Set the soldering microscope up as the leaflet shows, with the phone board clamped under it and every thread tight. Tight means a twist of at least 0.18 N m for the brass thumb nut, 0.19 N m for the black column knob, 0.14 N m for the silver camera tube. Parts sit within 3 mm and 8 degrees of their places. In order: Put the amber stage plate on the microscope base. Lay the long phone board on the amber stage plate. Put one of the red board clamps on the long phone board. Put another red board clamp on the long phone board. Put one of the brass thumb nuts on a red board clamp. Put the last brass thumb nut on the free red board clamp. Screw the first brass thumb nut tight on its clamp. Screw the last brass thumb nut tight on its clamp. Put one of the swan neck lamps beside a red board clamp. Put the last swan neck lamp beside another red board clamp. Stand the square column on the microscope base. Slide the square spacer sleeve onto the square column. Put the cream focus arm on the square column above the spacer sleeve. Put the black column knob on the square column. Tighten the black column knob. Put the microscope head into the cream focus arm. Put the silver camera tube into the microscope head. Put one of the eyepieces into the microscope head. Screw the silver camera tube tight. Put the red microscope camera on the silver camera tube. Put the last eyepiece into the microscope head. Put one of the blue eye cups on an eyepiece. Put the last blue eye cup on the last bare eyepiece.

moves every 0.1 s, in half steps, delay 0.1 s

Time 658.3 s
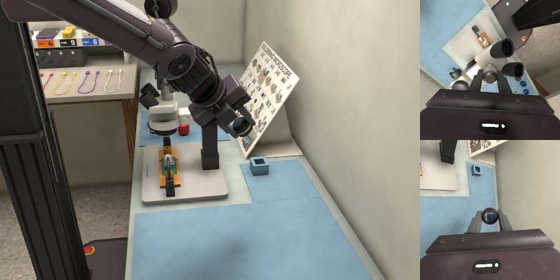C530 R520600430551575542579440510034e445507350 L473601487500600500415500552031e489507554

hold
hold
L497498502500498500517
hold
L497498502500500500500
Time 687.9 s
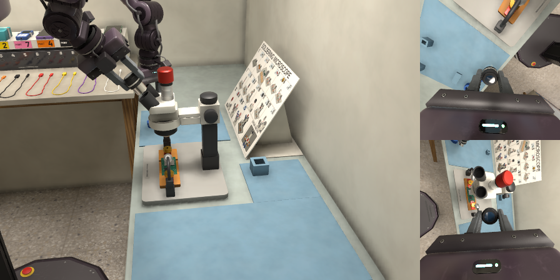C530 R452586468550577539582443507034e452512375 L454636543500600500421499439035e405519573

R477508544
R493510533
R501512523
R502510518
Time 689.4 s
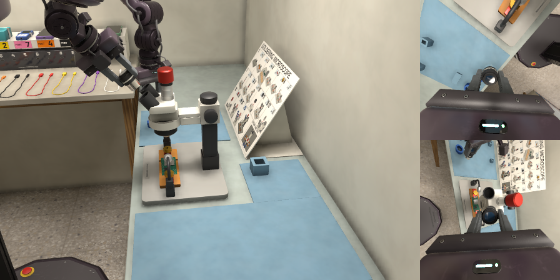C530 R451590478550577539582443507034e454516388 L454636543500600500421499439035e405519573

hold
R498498497
R499500496
R501502497
R502506496
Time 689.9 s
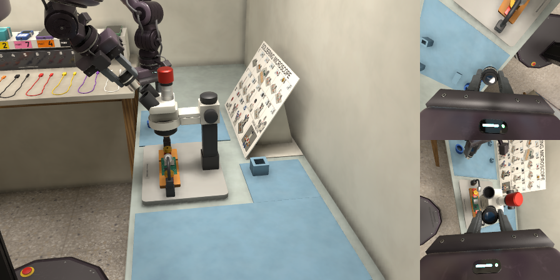C530 R451590478550577539582443507034e454516387 L454636543500600500421499439035e405519573

R503508498500498500500
R503506498
R503506498
R504508499
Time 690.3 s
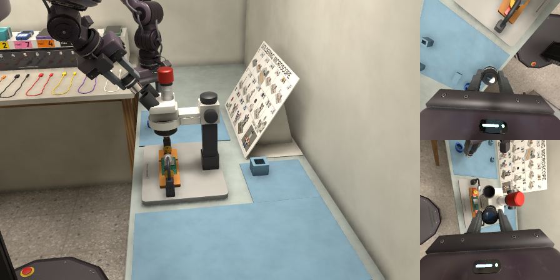C530 R452592478550577539582443508034e454516386 L454636543500600500421499439035e405519573

R504508499
R503506498
R503504498
R501504497
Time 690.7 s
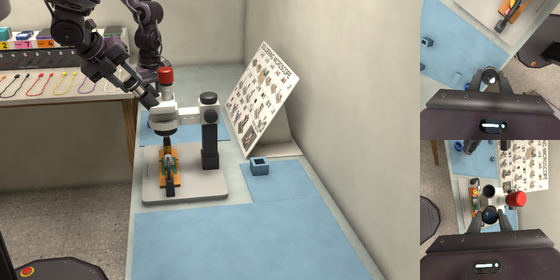C530 R454594478550577539582443508034e454516385 L454636543500600500421499439035e405519573

R501504497
R501502497
R502500499
R502500499
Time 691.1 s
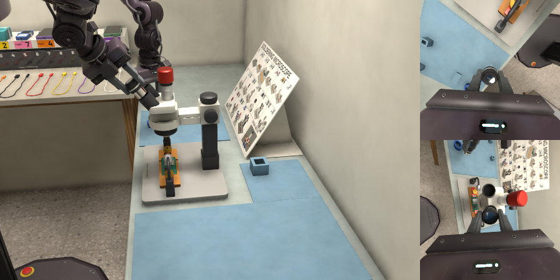C530 R454595478550577539582443508034e454516385 L454636543500600500421499439035e405519573

R499502498
R499502498
R501502497
R501502497
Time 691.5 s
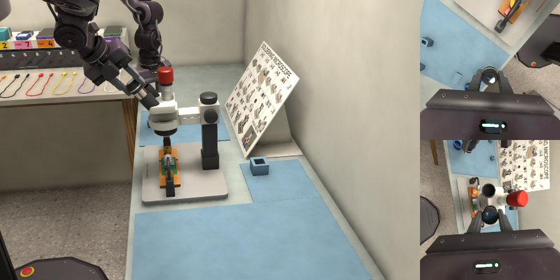C530 R455596478550577539582443508034e454516385 L454636543500600500421499439035e405519573

R501504497
R502506496
R505506497
R507508496
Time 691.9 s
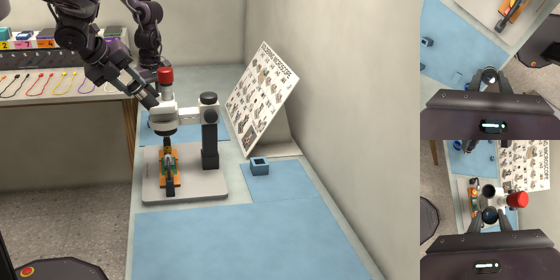C530 R455597479550577540581443508034e454516385 L454636543500600500421499439035e405519573

R504508495
R502506496
R502504496
R502504496
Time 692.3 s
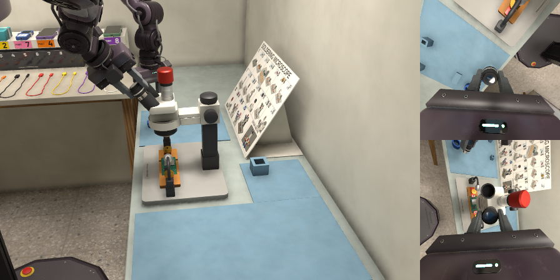C530 R457599479550577540582443508034e454516384 L454636543500600500421499439035e405519573

R501504497
R499504496
R499502496
R501502494
